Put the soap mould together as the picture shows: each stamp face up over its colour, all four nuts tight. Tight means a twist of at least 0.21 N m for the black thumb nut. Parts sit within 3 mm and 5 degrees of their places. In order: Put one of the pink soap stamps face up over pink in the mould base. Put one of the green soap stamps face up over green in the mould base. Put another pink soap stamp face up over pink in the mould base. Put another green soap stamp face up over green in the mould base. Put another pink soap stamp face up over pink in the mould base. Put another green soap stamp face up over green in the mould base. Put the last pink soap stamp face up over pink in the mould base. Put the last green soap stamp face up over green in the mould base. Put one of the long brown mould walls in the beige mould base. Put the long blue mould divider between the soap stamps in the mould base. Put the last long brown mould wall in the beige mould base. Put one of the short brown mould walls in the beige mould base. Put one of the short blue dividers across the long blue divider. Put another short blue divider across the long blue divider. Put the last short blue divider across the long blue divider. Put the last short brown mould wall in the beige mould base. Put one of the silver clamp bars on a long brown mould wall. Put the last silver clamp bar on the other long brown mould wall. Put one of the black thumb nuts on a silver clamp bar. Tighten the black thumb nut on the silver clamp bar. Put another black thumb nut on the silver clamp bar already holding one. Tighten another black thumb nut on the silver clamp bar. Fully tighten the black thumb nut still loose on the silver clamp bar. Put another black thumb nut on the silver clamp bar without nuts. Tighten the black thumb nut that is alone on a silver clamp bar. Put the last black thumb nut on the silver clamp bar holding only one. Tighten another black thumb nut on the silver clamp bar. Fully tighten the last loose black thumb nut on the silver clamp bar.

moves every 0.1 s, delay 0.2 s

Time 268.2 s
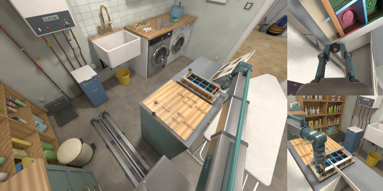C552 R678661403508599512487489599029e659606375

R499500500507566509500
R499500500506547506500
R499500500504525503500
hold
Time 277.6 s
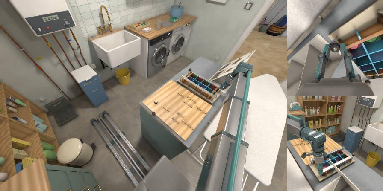C552 R678661403507599514400508499029e659606374

R499500500505570511500
R499500500505569512500
R499499500506569512500
R499500500507569511500
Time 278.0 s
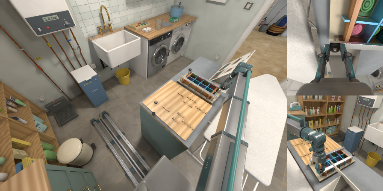C552 R678661403509599513432496573029e659606374

R499500500507570511500
R499500500507570510500
R499500500507570510500
R499500500507566509500
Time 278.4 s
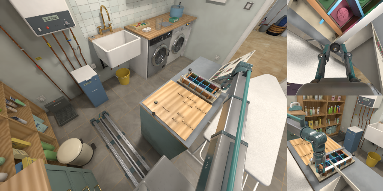C552 R678661403508599512508488599029e659606375

R499500500506547506500
hold
hold
hold
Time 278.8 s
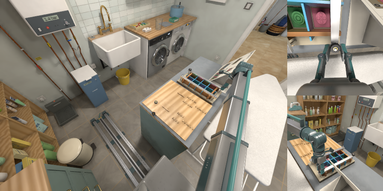C552 R678661403506599512575487565029e660606375

R500500500501501500500
R500500500501503500500
R500500500502513502500
R500500500503523503500
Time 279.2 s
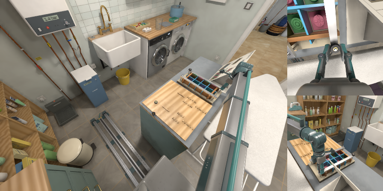C552 R678661403507599513579487560029e660606375

R500500500502522503500
hold
hold
hold
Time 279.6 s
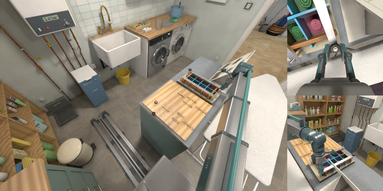C552 R678661403506599513590488543029e660606375

hold
R500500500501502500514
R500500500501502500513
hold
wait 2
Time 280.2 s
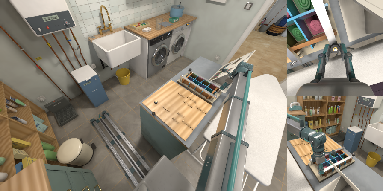C552 R678661403506599514591489541032e660606375

hold
R499494500500499499500
R499482501
R493475507499488498500
R485477518497470497500
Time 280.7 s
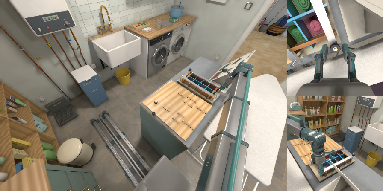C552 R678661403507599514591488540042e660606374

R476484528495453495500
R471490534494444494500
R470493535494442494500
R470495535494441495500
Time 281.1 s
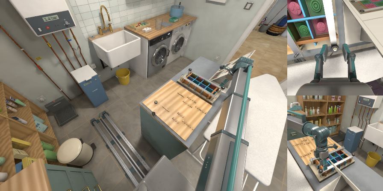C552 R673653408506599513576487564042e656599379

R470496535495441495500
R470496535495441495500
R469496535496441496500
R470497535495441496500
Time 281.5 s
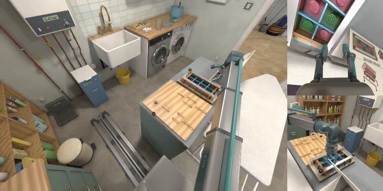C552 R664651418505599510524489596042e648597392

R470498536496441497500
R470499535496441497500
R470499535496441498500
R470499535496441498500
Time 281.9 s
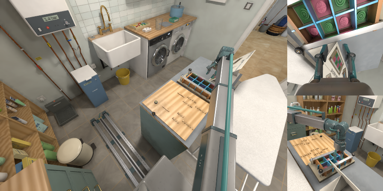C552 R653650432504600507448496585042e640596405

R470500535497441498500
R470501535497441498500
R469502535497441499500
R470503535497441499500
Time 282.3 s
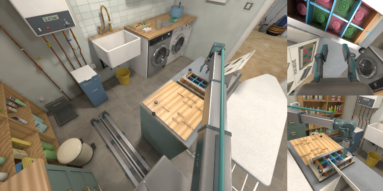C552 R642650444502600505405501531042e632595418

R470505535497441500500
R470507534498442500500
R474510531498448501500
R479513524499459501500
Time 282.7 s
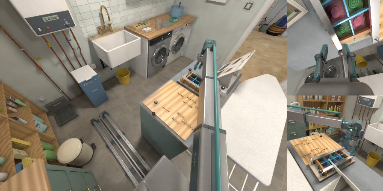C552 R632651456501600502408502462042e623596431

R487513516499473500500
R493508508500486500500
hold
hold
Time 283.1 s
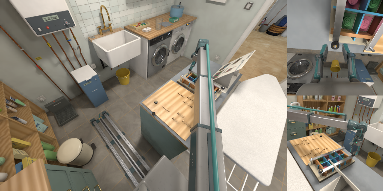C552 R625654465500600500437500422042e617599441

hold
R499508500
R499515500500500500500
R499519499
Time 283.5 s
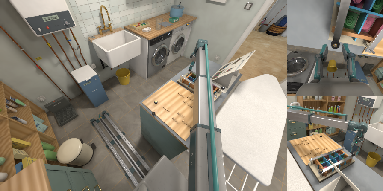C552 R624655466500600500443500418042e617600442

R500515500
R500508499
R500503500
hold
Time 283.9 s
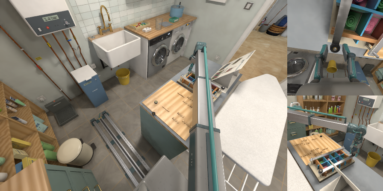C552 R623661466500600500443500418042e616605442

hold
hold
R500500500500505500460
R500500500500512500460
R500500500500530500460
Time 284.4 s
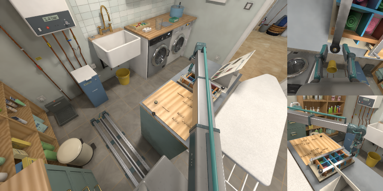C552 R623661466500600500443500418042e616606442

R500500500500547500460
R500500500500560500500
R500500500500564500500
R500500500499565500500
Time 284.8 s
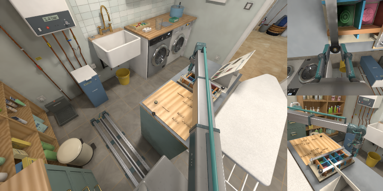C552 R623661466500600500417500445029e616606442

R500500500499565500500
R500500500500565500500
R500500500500565500500
R500500500500565500500
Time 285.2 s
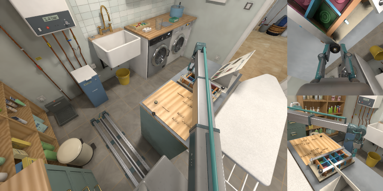C552 R623661466500600500402500518029e616606442

R500500500500566500500
R500500500500566500500
R500500500500566500500
R500500500500566500500
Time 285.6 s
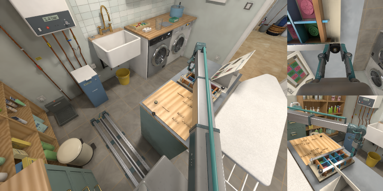C552 R623661466500600500442500582029e616606442

R500500500500566500500
R500500500500566500500
R500500500500566500500
R500500499500567500500
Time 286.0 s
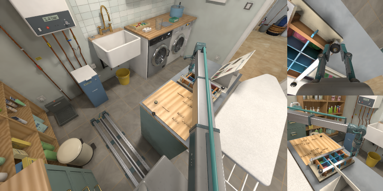C552 R623661466500600500506500600029e616606442

R500500499500564500500
R500500499500546500500
hold
hold
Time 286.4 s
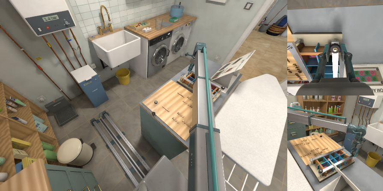C552 R623661466500600500573500568029e616606442

hold
hold
R500500500500502500514
R500500500500502500513
hold
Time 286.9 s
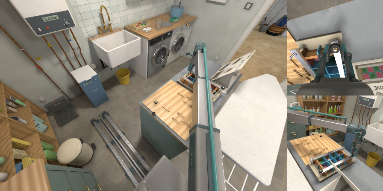C552 R623661466500600500585500552029e616606442

hold
hold
hold
R500493500
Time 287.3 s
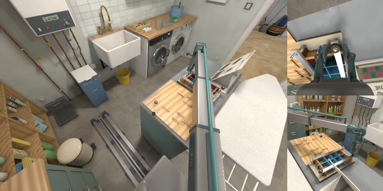C552 R623661466500600500586500551042e616606442

R500482500
R493474491501496500500
R480473477502490498500
R466480461503483496500
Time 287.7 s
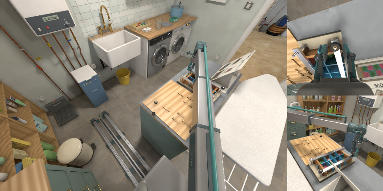C552 R623658466500600500586500551042e616604442

R458486452504479495500
R456493447503477494500
R455498446503477494500
R454500447503477494500
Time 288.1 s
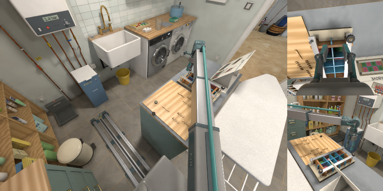C552 R614651456503600504577495564042e606597429

R454501447503477494500
R454502447502477493500
R454503447502477493500
R454504446502477492500
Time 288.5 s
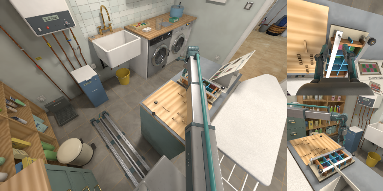C552 R596651435509599510553487584042e588597408

R454505447501477492500
R455506446501477492500
R455506447500477492500
R455507447500477491500
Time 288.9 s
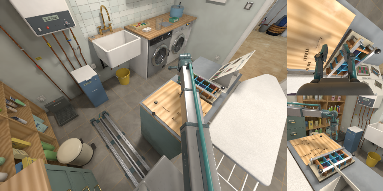C552 R580652416515598515526481595042e571599386

R455507447500478491500
R454509447500478491500
R454510447500478491500
R455511447499478490500
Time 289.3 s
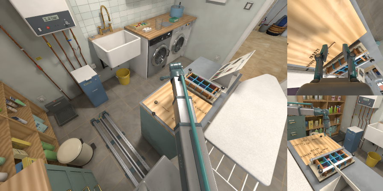C552 R565655398521596521497479598042e554602364

R455511447499478489500
R455512448498479489500
R455513448498479489500
R456515448498479490500
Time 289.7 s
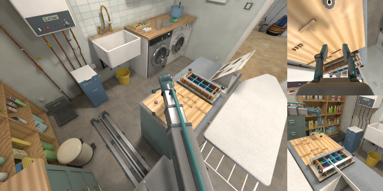C552 R549659380526593527469482593042e538607343

R456518448498479489500
R459520452498481490500
R463522458497484491500
R472523467497487493500
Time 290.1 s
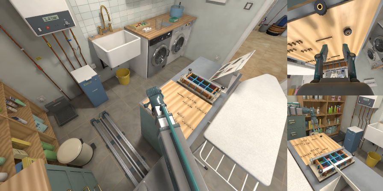C552 R533664362531589532445490583042e524613322

R480522477498491495500
R489518487499495497500
R495511494
hold
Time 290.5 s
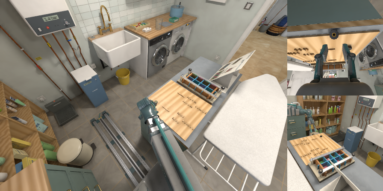C552 R524671352534587534433497575042e514620309

hold
hold
R500500500503493496500
R499500501505488492500
R499500500505489492500
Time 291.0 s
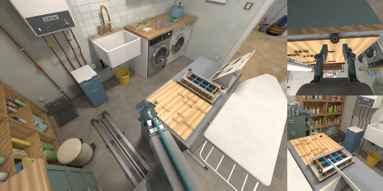C552 R523673350535587535432498573042e513622307

R499500500503494495500
hold
hold
hold
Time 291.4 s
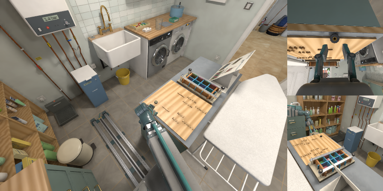C552 R523674350537582543424500565042e512625303

R500499500493506502500
R501499501488512503500
R500499502488512503500
hold
hold
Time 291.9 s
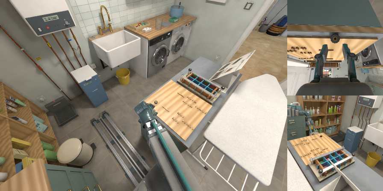C552 R523673350538585536428503569042e511623307

hold
hold
R500500500510500498500
R500500499519500496500
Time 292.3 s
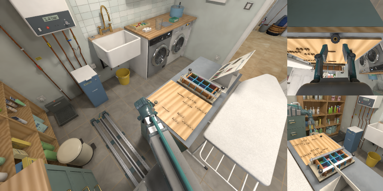C552 R523673351539588528432506573042e510622311

R500500498518500497500
R500500499511499498500
hold
hold
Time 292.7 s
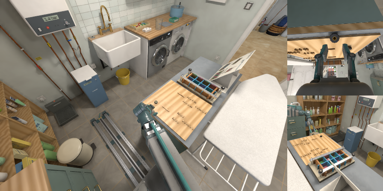C552 R523673350542580542432496574042e510625304

hold
R500501500492500507500
R500501500486500512500
R500500501486500512500
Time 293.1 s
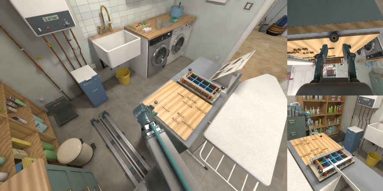C552 R523673350542580544432495573042e510626303

hold
hold
hold
hold
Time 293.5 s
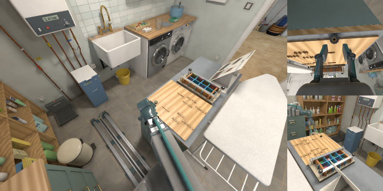C552 R523673351532589533432497574042e514622308

R500499499504500494500
R500499499508500488500
R499499499508500488500
hold
hold
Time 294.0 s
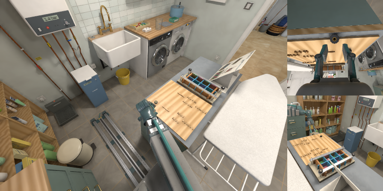C552 R523673350536586536432498574042e512623307

hold
hold
R500509499501498501500
R500517499502497502500
R500521499502497502500
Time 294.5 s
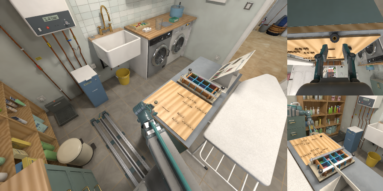C552 R523673350542582539432499574042e509625305

R499518499
R499513500
R500509500
R500505500
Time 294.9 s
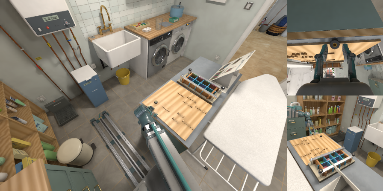C552 R523679350539582542430497571042e511629303

hold
hold
hold
R500500500500500500460
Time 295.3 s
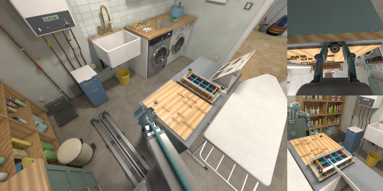C552 R523681350539582542430497571042e511631303

R500500500500500500460
R500500500500500500460
hold
R500500500500500500468
hold
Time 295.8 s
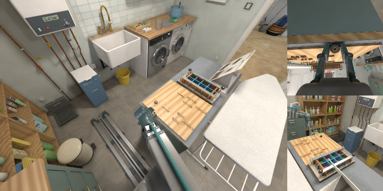C552 R523681350539582542430497571029e511631303

hold
R500499500
R500497500
R500493500
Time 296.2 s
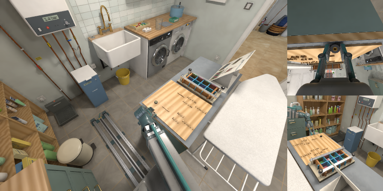C552 R523681350539582542430497571028e511631303

R500488500
R500480500
R500476500
R501480500
